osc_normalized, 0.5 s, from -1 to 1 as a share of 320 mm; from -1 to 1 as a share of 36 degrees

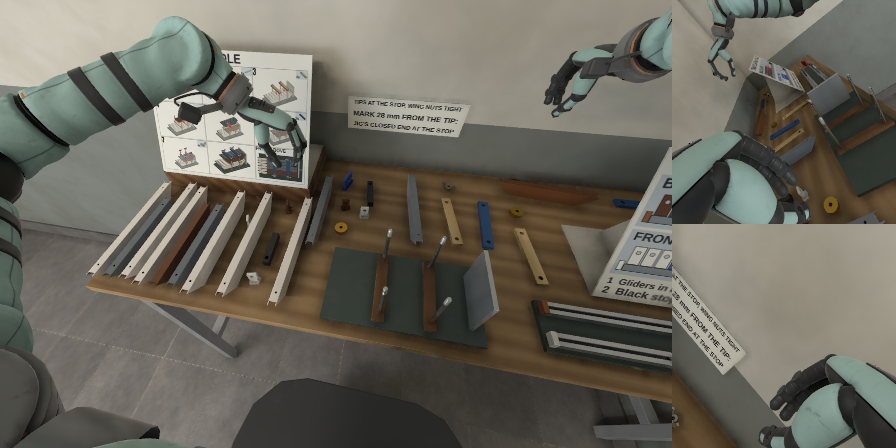R 621 -251 312, 21 2 -98, 97 9 21, 16, tips 12 25 104, 18 54 105, 4 54 105. L 490 192 235, -11 -12 -99, -26 96 -9, 17, tips 13 -25 105, 18 -54 106, 4 -53 105. Base. Head 12 46. Camera 126 18 545, 60 14 -79, 20 -98 -2

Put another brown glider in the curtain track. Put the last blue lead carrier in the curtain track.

[0.000, 0.001, 0.000, 0.000, 0.000, 0.000, 0.62, 0.000, 0.000, 0.000, 0.000, 0.000, 0.000, 0.000, 0.000, 0.000, 0.000, 0.001, 0.000, 0.000, 0.000, 0.000, 0.59, 0.000, 0.000, 0.000, 0.000, 0.000, 0.000, 0.000, 0.000, 0.000, 0.076, 0.377, -0.002, 0.000, 0.000]
